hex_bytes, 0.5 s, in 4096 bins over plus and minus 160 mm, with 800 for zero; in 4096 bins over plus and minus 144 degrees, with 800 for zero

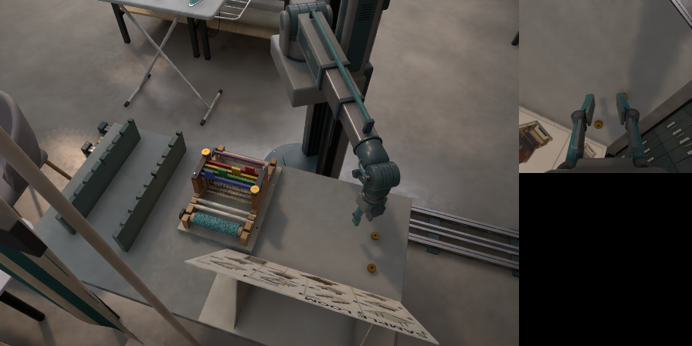R 316 1021 570, 0 100 0, 93 0 36, 36. Base. Camera 1109, -1 81 59, 100 1 0

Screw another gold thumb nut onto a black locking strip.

69F96B9287FB7FF7D89F0800800800
